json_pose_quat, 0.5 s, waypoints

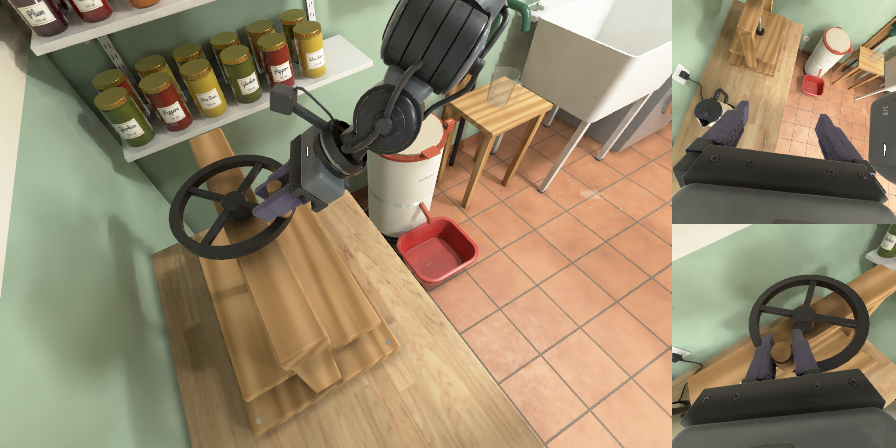R 629 -510 1292, 74 -35 -58, -42 -91 0, 26. L 464 72 1526, -1 -64 -77, -100 -7 7, 94. Camera 649 -194 1636, -20 -54 -81, -88 47 -10
{"right": {"position": [0.629, -0.510, 1.292], "rotation": [0.100, 0.868, -0.192, 0.448], "gripper": 0.026}, "left": {"position": [0.464, 0.072, 1.526], "rotation": [0.255, 0.695, -0.633, 0.225], "gripper": 0.094}}

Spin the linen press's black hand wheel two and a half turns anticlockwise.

{"right": {"position": [0.606, -0.620, 1.292], "rotation": [0.127, 0.852, -0.236, 0.449], "gripper": 0.024}, "left": {"position": [0.464, 0.071, 1.526]}}
